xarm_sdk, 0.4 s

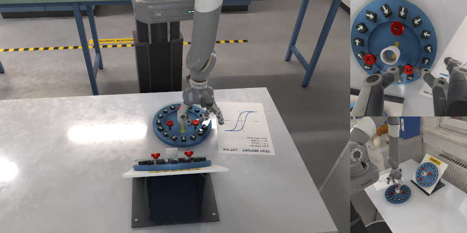R 378 69 795, 0 -1 -100, -8 100 -1, 20, tips 0 -23 175, 30 97 175, 0 20 178, -30 95 176. Base. Camera 1176 -184 1600, -71 15 -69, 20 98 1
arm.set_servo_cartesian([378.1, 69.1, 795.5, -179.7, 0.0, -175.7])
arm.set_gripper_position(112)
arm.move_thumb(0.0, -23.3, 175.4)
arm.move_index(30.3, 97.2, 175.3)
arm.move_middle(0.0, 20.1, 177.6)
arm.move_ring(-30.3, 95.2, 176.0)
base.move(0.0, 0.0, 0.0)

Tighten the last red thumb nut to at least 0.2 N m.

arm.set_servo_cartesian([378.1, 69.2, 797.4, -179.7, 0.1, -175.5])
arm.set_gripper_position(119)
arm.move_thumb(0.0, -25.0, 175.5)
arm.move_index(30.3, 94.9, 176.4)
arm.move_middle(0.0, 22.0, 177.8)
arm.move_ring(-30.3, 95.1, 176.0)
base.move(0.1, 0.0, 0.0)
